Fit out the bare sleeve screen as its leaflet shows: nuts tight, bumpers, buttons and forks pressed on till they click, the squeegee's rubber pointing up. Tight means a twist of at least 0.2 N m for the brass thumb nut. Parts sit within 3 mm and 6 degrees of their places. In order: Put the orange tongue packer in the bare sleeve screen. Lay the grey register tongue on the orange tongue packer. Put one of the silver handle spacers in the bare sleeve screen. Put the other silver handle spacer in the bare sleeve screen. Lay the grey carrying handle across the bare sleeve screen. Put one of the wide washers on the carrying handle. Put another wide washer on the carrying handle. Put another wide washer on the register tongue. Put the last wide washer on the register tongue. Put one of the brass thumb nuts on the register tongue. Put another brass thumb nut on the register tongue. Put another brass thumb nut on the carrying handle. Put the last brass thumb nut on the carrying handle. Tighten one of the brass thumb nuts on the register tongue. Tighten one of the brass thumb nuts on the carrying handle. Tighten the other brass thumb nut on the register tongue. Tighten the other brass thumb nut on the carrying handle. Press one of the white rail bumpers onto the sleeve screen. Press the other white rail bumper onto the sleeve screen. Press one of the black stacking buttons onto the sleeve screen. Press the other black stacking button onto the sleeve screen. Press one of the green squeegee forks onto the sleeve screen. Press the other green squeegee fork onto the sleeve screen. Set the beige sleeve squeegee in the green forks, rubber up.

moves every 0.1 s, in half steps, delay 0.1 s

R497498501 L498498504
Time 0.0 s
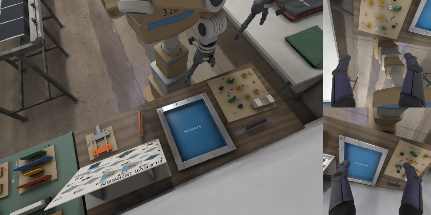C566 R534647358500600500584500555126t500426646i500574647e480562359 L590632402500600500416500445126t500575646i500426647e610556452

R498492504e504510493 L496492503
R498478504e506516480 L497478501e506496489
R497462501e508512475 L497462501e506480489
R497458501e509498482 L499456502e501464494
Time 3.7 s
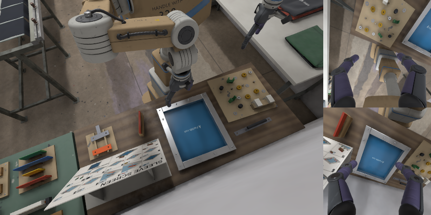C566 R505649328500600500572500569090t500444646i500551647e451568326 L590636392500600500436500423090t500556646i500450647e621558437

R408542464499468502500t500507500i500488500 L514550550501466498500t500492500i500511500
R408542464499466502500t500508500i500488500 L514550548501464498500t500492500i500511500
R409540462500464500500t500508500i500488500 L514550548500464500500t500492500i500512500
R413540464500464500500t500508500i500495500 L514548548500466500500t500492500i500512500
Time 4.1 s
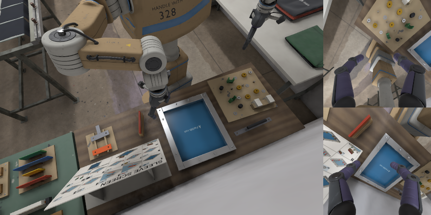C566 R488658320500600500555500583070t500452646i500539647e437573324 L593646402500600500456500410071t500548646i500461647e626564441

R410542465497464501500t500508500i500495500 L514550550500464500500t500492500i500511500
R414538466497464501500t500511500i500497500 L515550549500464500500t500489500i500506500
R413540464500464500500t500505500 L515550549500466500500t500488500i500504500
R415540465500464500500t500511498i500481495 L514548548500466500500t500488500
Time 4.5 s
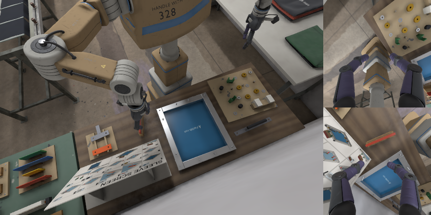C566 R466668311500600501527499596050t500464646i500531647e418581327 L597659413500600500485500401046t500535647i500473647e632575450

R413540464497464501500t500503500i500498500 L511544544500468500500t500494498i500512497
R411540463497464501500t500514497i500482495 L511538540500472500500t500497500i500501500
R413540464497464501500t500500501i500508502 L509526527500482500500t500498500
R411540463497466501500 L506518519500488500500
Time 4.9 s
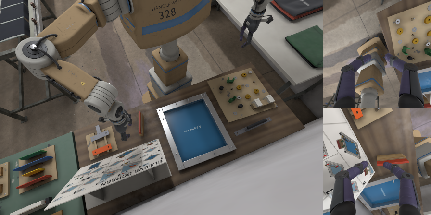C566 R450677303500600501505499600035t500471645i500522645e410585331 L599668421500600500506500400031t500527645i500480646e634580456

R411540463498468499500 Lt500499500
R413540464500470500500i500506501 L500500504i500499500
R411542463497472501500
R413542464497476501500
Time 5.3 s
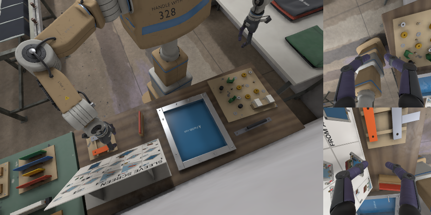C566 R428687293500600501478499597042t500470646i500529647e405590333 L600670423500600500511500401034t500526646i500475647e635582458

R424538467497480501500
R437534474497484501500
R461526484497490501500
R485518494
